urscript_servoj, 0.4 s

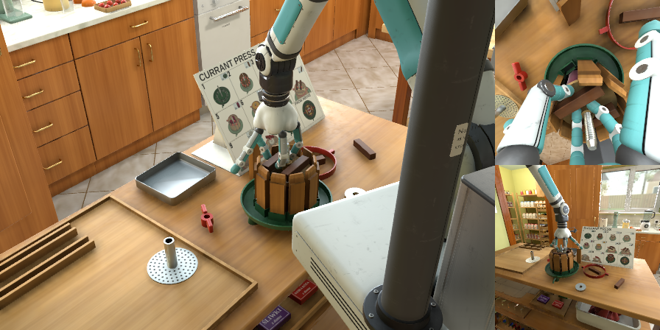R joints -4 39 106 0 36 155, 579 37 151, 0 0 -100, -88 -48 0, 31, tips 0 -23 146, 113 -36 129, 14 19 147, -15 19 147, -111 -36 131. Torso joints 830. Base. Camera -372 504 847, 77 -32 -56, -40 -92 -3
servoj([-0.0679, 0.6725, 1.8435, 0.0032, 0.6252, 2.7111])
rq_move(205)
set_thumb([0.000, -0.023, 0.146])
set_index([0.113, -0.036, 0.129])
set_middle([0.014, 0.019, 0.147])
set_ring([-0.015, 0.019, 0.147])
set_little([-0.111, -0.036, 0.131])
set_torso([0.830])
set_base([0.000, 0.000, 0.0000])

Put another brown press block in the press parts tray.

servoj([-0.0663, 0.6750, 1.8423, 0.0031, 0.6242, 2.7091])
rq_move(244)
set_thumb([0.000, -0.016, 0.147])
set_middle([0.009, 0.013, 0.147])
set_ring([-0.009, 0.013, 0.147])
set_little([-0.113, -0.037, 0.128])
